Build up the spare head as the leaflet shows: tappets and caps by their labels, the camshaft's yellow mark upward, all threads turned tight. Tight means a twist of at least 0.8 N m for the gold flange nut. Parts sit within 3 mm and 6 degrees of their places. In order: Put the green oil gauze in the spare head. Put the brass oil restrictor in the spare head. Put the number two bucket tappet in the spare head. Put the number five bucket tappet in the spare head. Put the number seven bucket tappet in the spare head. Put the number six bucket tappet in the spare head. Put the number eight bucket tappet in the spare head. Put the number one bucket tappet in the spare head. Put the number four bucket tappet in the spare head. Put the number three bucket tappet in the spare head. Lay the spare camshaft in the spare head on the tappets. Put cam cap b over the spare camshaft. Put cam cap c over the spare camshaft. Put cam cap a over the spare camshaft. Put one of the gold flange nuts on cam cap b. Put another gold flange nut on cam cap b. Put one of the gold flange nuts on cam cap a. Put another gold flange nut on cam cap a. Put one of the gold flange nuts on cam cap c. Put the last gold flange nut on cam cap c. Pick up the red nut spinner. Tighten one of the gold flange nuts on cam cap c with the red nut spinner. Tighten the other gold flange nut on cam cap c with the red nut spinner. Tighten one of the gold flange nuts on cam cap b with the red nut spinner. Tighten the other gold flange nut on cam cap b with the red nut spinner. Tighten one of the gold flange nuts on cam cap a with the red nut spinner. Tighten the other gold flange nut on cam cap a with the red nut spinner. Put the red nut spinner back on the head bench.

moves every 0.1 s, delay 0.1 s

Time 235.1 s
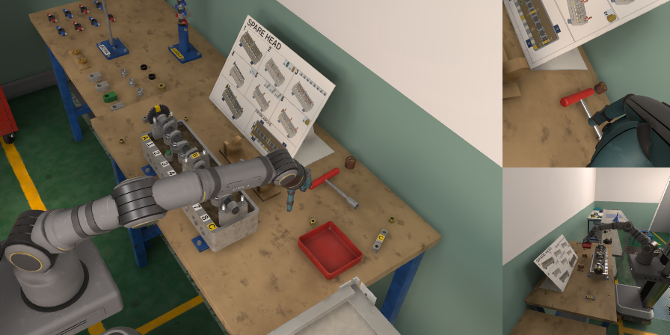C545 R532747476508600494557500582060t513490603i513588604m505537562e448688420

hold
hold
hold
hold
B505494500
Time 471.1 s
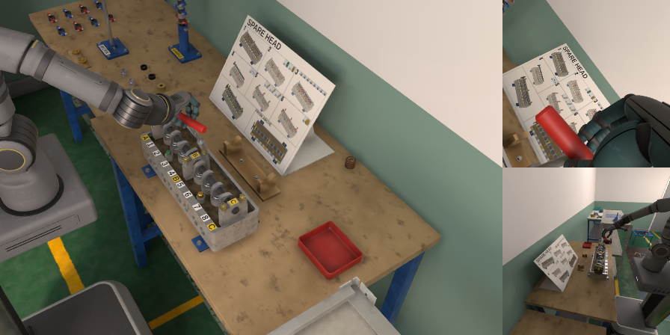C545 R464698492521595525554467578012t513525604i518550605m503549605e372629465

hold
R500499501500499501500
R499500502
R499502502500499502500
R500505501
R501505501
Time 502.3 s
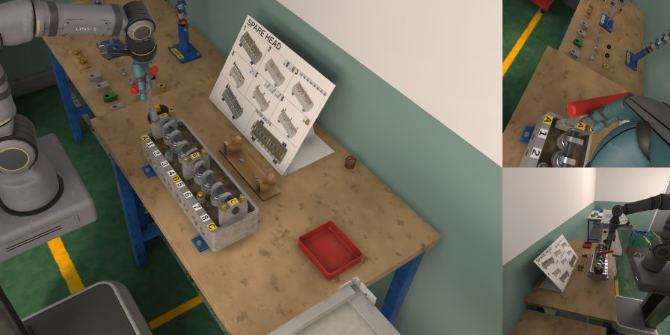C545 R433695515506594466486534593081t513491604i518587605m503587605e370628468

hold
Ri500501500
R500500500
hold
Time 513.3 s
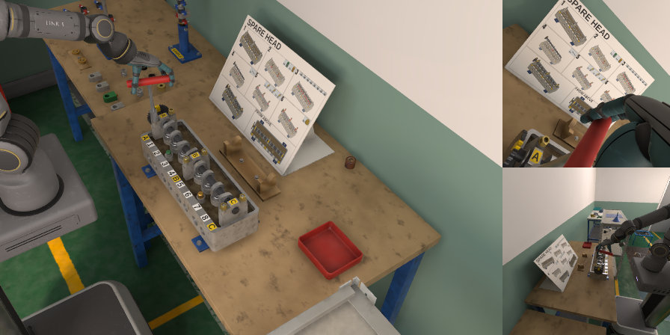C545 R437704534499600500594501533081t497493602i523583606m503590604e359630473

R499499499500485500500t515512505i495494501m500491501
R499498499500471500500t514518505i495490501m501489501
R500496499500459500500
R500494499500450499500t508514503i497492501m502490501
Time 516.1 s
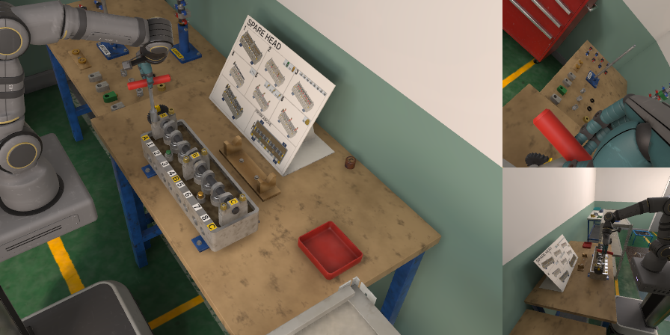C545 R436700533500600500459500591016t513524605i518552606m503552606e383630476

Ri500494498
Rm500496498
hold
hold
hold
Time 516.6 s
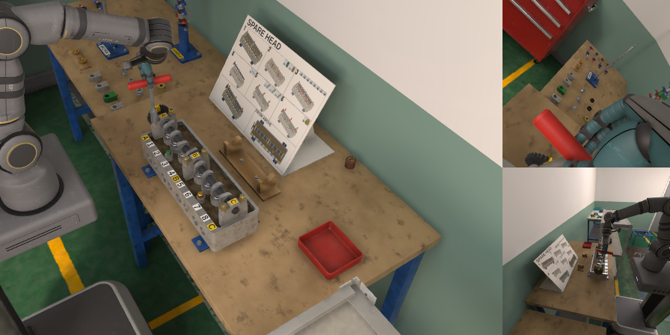C545 R436700533500600500459500591015t513523605i518551605m503551605e383630476

Rt501511497
Rt502516495i499491497m501495498
R500499500t502520494i499489496m501494498
R500497500i499488496m501493498
R500490500
R499482502501499501500t502518494m500493497
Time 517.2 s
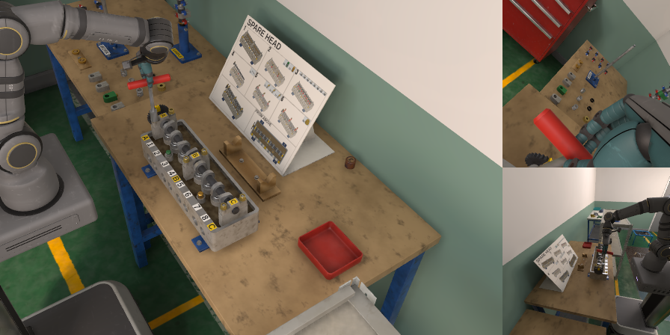C545 R436700533500600500459500591014t513525605i517551605m504551606e383630476

R490476511504498502500
R480473523507496504500
R468477536510495505500
R461484545511494506500
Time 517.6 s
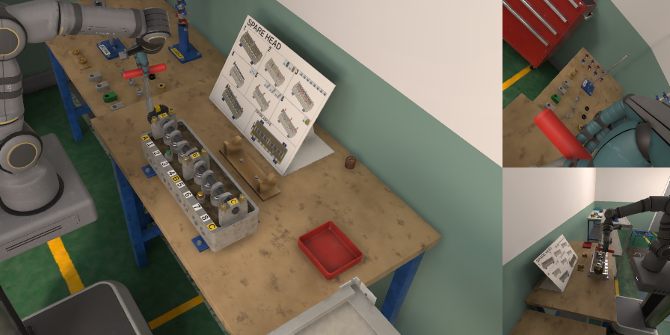C545 R431692539497600506456494590014t513525605i517551605m503551605e381630475

R456492550512493507500
R454496552512493507500
R454500552512493507500
R456502550512493507500
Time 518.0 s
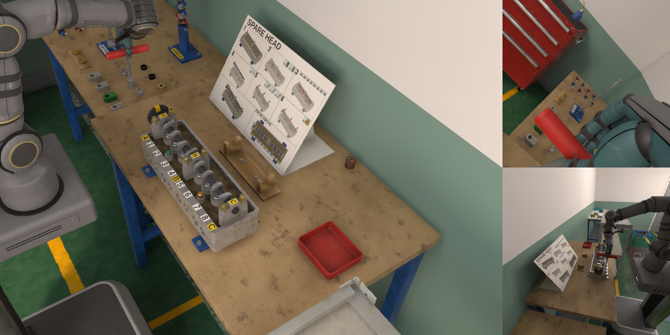C545 R417690556490598518450479584014t513525605i517551605m503551605e381630477

R463503542510495507500
R471503532508496506500
R482502520
hold
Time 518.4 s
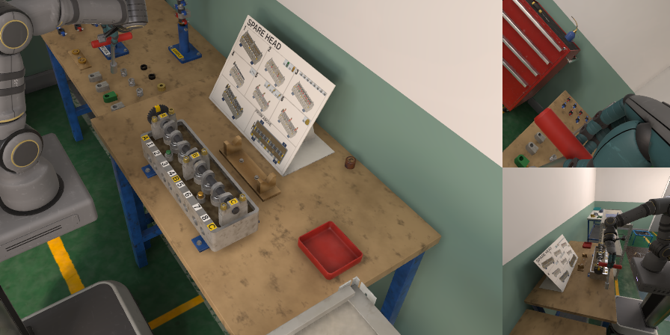C545 R406691568482595526448469579014t513525605i517551605m503551605e382631481

hold
R500499500501500500500
hold
hold
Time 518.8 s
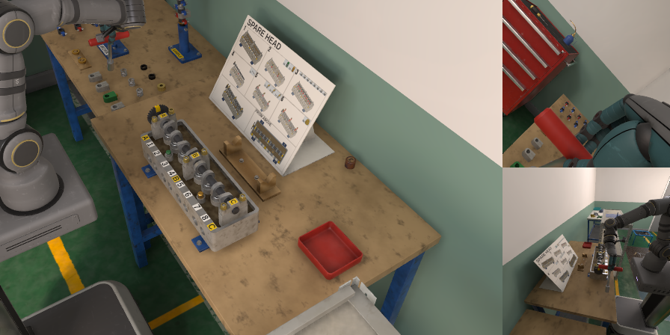C545 R405691569482595527448468579014t513525605i517551605m503551605e382631481

hold
B502494500
B505483500
B509470500
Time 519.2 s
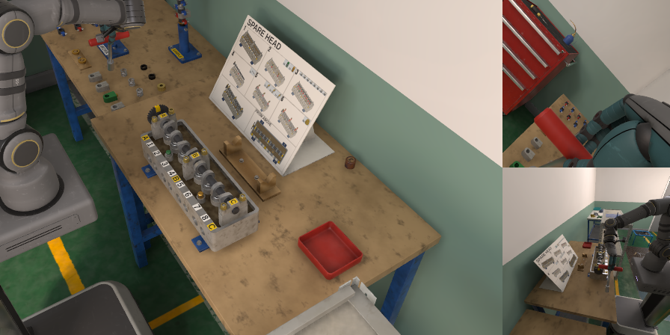C545 R407692568482595527447468579014t513525605i517551605m503551605e385631479

B512460500
B515450500
B518443501
B519438501
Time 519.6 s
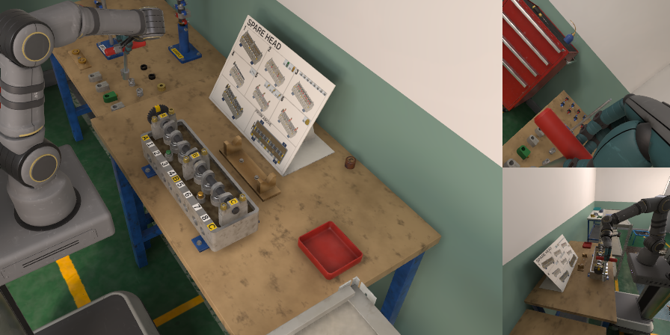C545 R423691554482595527447468579014t513525605i517551605m503551605e400631466

B520436500
B519437500
B519440500
B517445500
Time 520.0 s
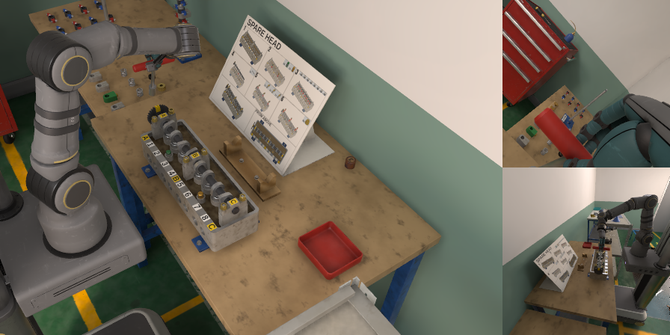C545 R441691538482595527448468579014t513525605i517551605m503551605e416631452

B514453500
B511463501
B508475501
B504487500
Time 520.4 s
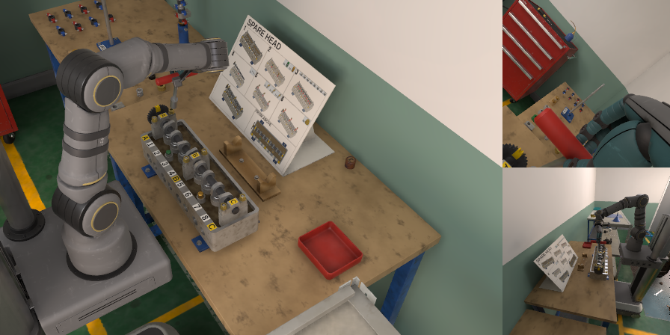C545 R456691526482595527447467579014t513525605i517551605m503551605e432631439

hold
hold
hold
hold
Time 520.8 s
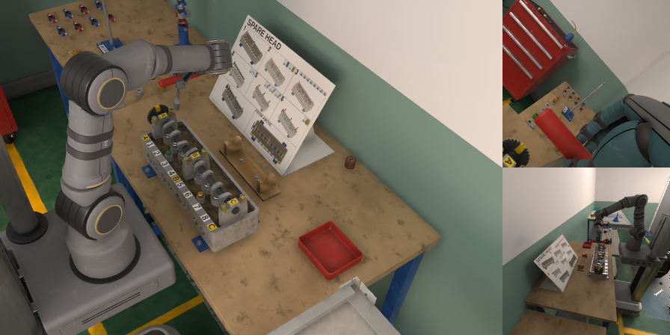C545 R457691525482595527447468579014t513525605i517551605m503551605e434631437

R501491499
R500486501
R495494507501499501500
R491508513502498502500
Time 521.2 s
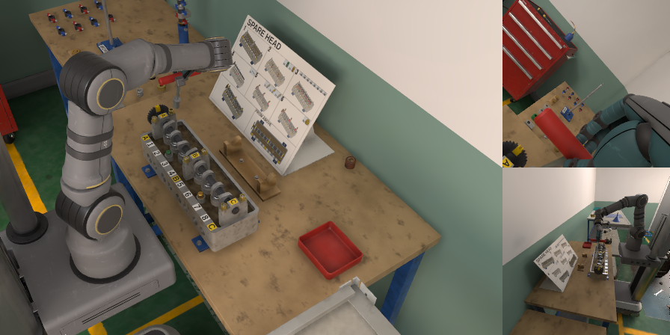C545 R457689525482595527447468579014t513525605i517551605m503551605e434631436

R491521514503498502500
R494524510
R497518504
hold
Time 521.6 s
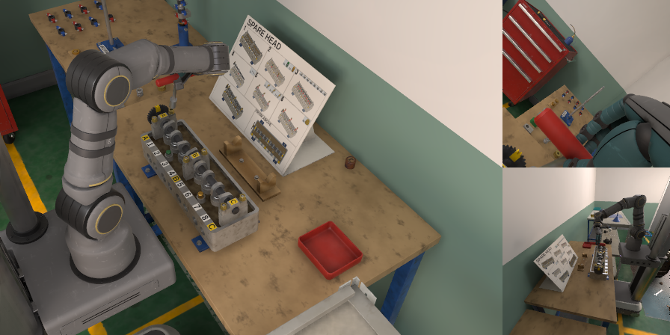C545 R454695529480594529447465577014t513525605i517551605m503551605e436632439

hold
hold
hold
R501500500501498500500
R501500500502496499500t500518494
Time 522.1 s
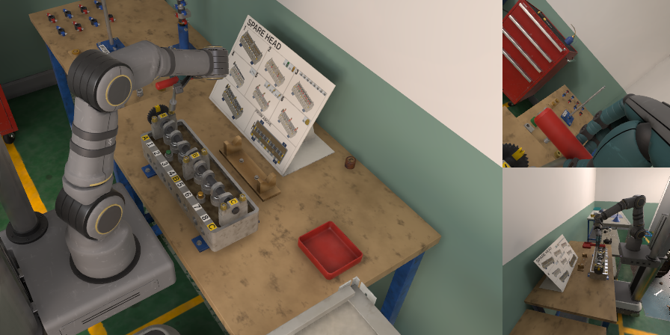C545 R454696529480593529447465577014t513525605i517551605m503551605e436632440

R501500500502495499500
R501500500502495499500
R500502500502496499500
R501504500
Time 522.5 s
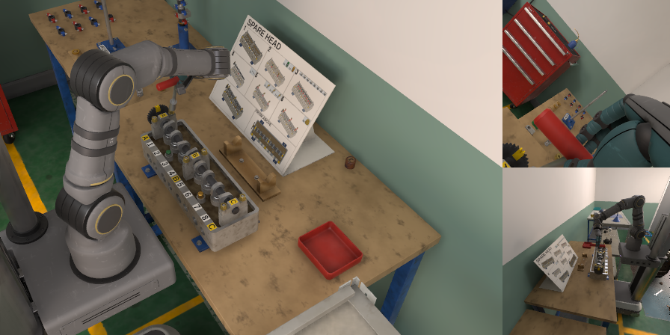C545 R454697529480593530443464574014t513525605i517551605m503551605e437633441

R500505500
R500504500
R499503501
R499502502
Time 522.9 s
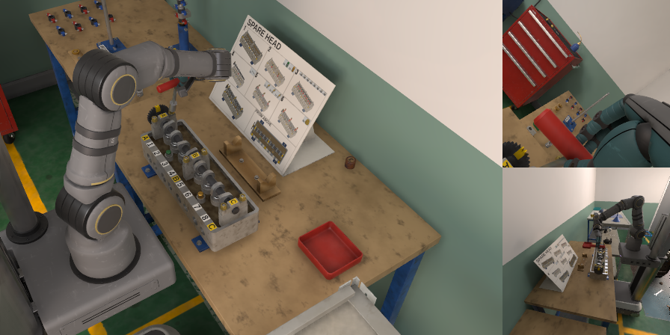C545 R454698530479593531441463572014t512525605i517551605m503551605e438633442

R498501503
R498500503
R497499504498500499500
R496498505496500498500
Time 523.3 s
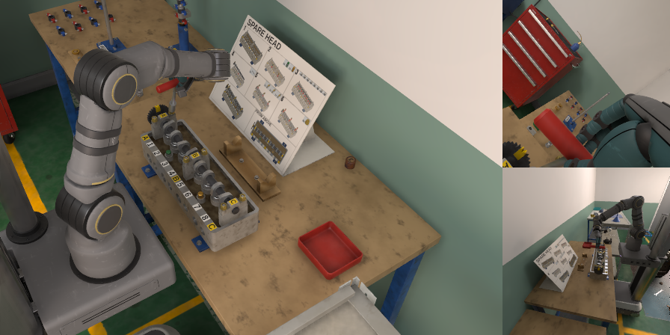C545 R453699531480593531441463572014t512525605i517551605m503551605e438633442

R494497508494500496500
R493497510492500494500
R492496512491500493500
R491497513489500492500
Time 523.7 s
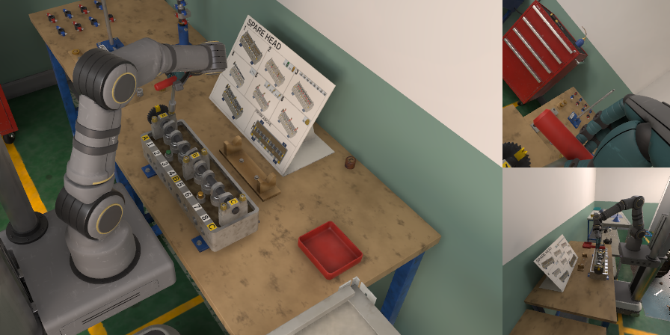C545 R451698533484596524440471574014t512525605i517551605m503551605e437633444

R491497514489500492500t502518494
R491497514489500491500
R491497513489500492500
R491498512490499492500
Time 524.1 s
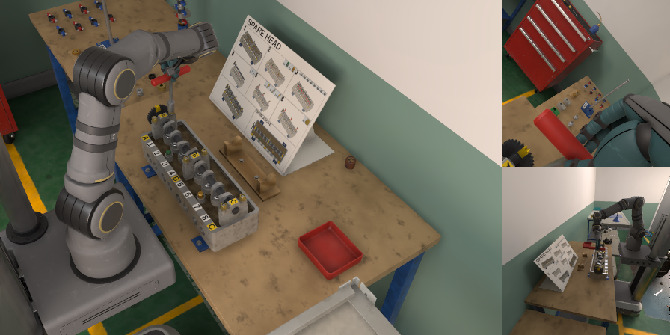C545 R449698537491599513438484577014t512525605i517551605m503551605e436634446

R493498510492495493500
R495499507494493494500
R497499504496500497500
R499499502498510499500
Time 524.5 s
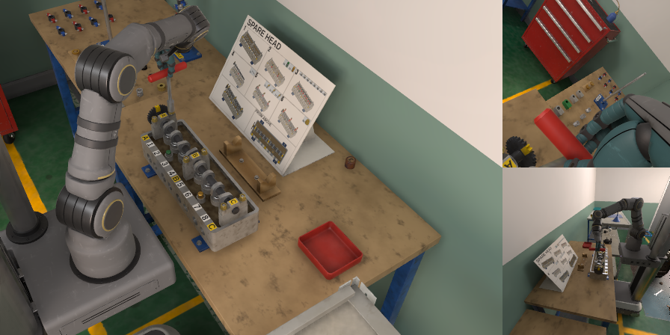C545 R447698540499600502433498575014t513525605i517551605m503551605e436637451

R500499501499518500500
R501500500500521500500
R501500499500518500500
R501501499500514500500
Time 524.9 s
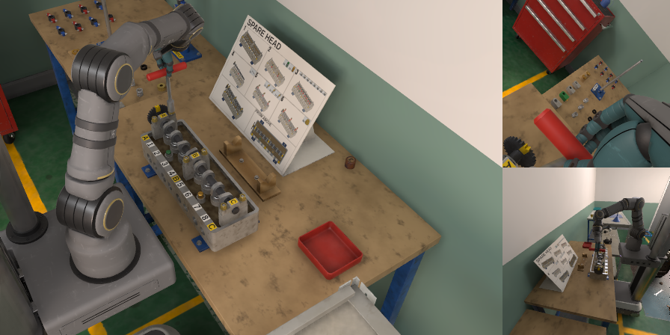C545 R446698541500600501445499583014t513525605i517551605m503551605e434635449

R501501499500509500500
hold
hold
hold
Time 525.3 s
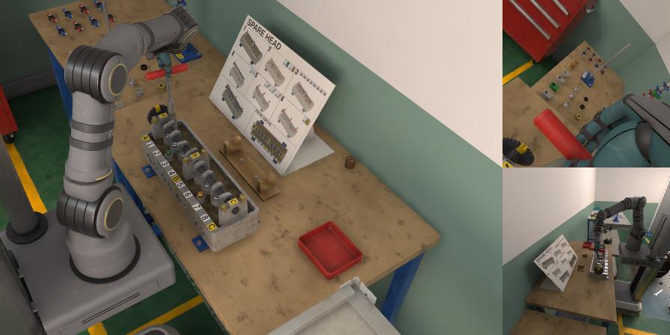C545 R446698541500600501456499590014t512525605i517551605m503551605e432634447

hold
R501500499t501509498i500494498m500497499
Rt500501500i500499500m500499500
Rt500499500i500501500m500501500
Rt500499500i500502500m500502500
Rt500499500i500502500m500502500
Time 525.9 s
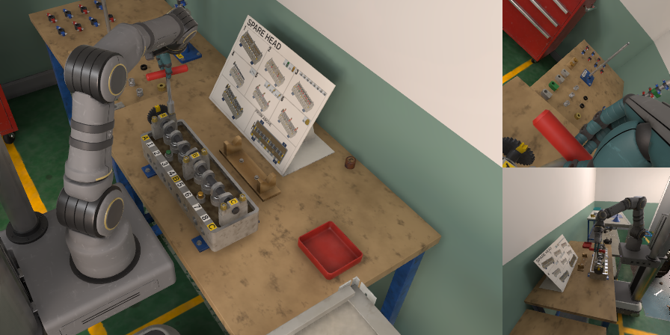C545 R446698541500600501456499590017t512523605i517552606m503552606e432634447

Rt500498500i500503500m500503500
Rt500493500i500509500m500509500
Rt500488500i500514500m500514500
Rt500484500i500517500m500517500
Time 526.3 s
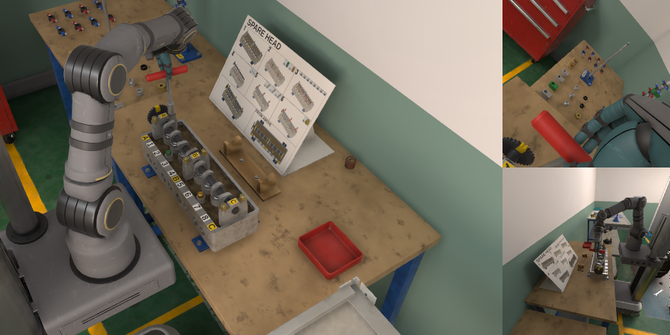C545 R446698541500600501456499590027t512519605i517558606m503558606e432634447

Rt500482499i500518499m500518499
Rt501481499i500518499m500518499
Rt501484499i500513500m500516500
Rm500511500
